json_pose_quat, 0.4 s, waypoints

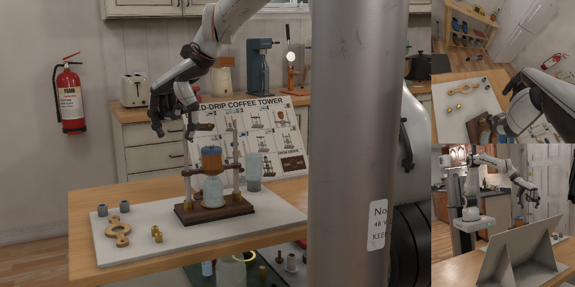R 699 96 249, 1 -1 -100, 78 62 0, 43, tips 22 22 173, 22 112 176, 9 61 105, -14 57 94, -30 56 84. Camera -254 313 466, 92 -31 -25, -33 -94 -4
{"arm": {"position": [0.699, 0.096, 0.249], "rotation": [0.004, 0.434, 0.901, -0.001], "gripper": 0.043, "thumb": [0.022, 0.022, 0.173], "index": [0.022, 0.112, 0.176], "middle": [0.009, 0.061, 0.105], "ring": [-0.014, 0.057, 0.094], "little": [-0.030, 0.056, 0.084]}}

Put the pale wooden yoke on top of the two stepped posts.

{"arm": {"position": [0.691, 0.187, 0.213], "rotation": [0.001, 0.410, 0.912, 0.001], "gripper": 0.041, "thumb": [0.022, 0.023, 0.171], "index": [0.022, 0.106, 0.166], "ring": [-0.015, 0.057, 0.094], "little": [-0.030, 0.056, 0.085]}}
